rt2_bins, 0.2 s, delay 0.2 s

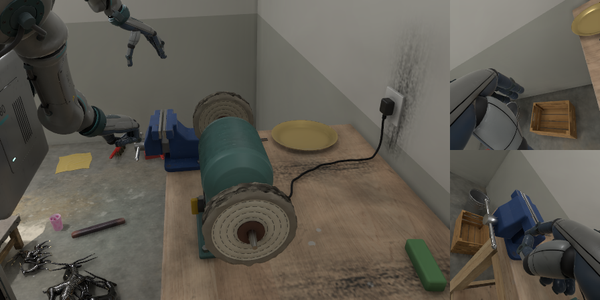R 297 132 996, 14 14 -98, 61 77 20, 0, tips 33 78 95, 29 111 116, 5 29 74, -8 26 68, -19 29 65. L 345 490 1122, 0 0 -100, -88 -47 0, 93, tips 15 10 122, 21 -103 119, 4 -105 123, -13 -106 119, -28 -102 98. Camera 451 -680 1444, 9 86 -50, 99 -12 -3

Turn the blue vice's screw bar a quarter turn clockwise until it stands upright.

0 128 128 128 128 128 128 255 128 128 128 128 128 128 128 128 128 128 128 128 128 128 128 128 128 128 128 128 128 0 128 128 128 128 128 128 128 128 128 128 128 128 128 128 128
